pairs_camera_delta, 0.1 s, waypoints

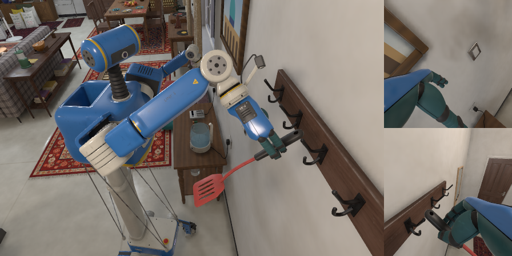R 197 38 541, 64 56 53, 7 65 -76, 18, tips 15 29 124, 21 62 125, 4 62 125. L 109 -277 1470, 4 76 65, -99 -7 14, 96, tips 15 12 123, 21 -106 124, 4 -106 125. Base. Camera 1518, -4 -76 -65

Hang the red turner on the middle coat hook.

R: position x=+5 y=+4 z=+5 rotation rx=+0.2 ry=-0.7 rz=+0.0 grip=-15 thumb thumb_x=+4 thumb_y=+29 thumb_z=-11 index index_x=-1 index_y=-18 index_z=-7 middle middle_x=+0 middle_y=-10 middle_z=-5 | L: position x=+0 y=+0 z=+1 rotation rx=+0.0 ry=+0.0 rz=+0.0 | base forward=+1 left=+0 turn_left=+0.0
